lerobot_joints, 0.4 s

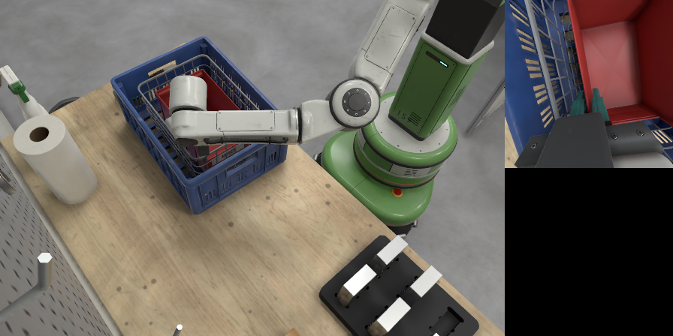R joints -27 60 78 69 -72 -82 56, 861 -182 111, -5 -28 -96, -100 7 3, 15. Torso joints 611. Camera 1144 410 971, -34 -41 -84, -77 64 0
{"j1.pos": -26.7, "j2.pos": 59.8, "j3.pos": 77.6, "j4.pos": 69.2, "j5.pos": -72.3, "j6.pos": -81.5, "j7.pos": 55.5, "grip.pos": 16, "t1.pos": 610.6}

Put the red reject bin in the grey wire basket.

{"j1.pos": -27.6, "j2.pos": 61.2, "j3.pos": 76.6, "j4.pos": 71.0, "j5.pos": -73.1, "j6.pos": -83.7, "j7.pos": 54.8, "grip.pos": 16, "t1.pos": 610.6}
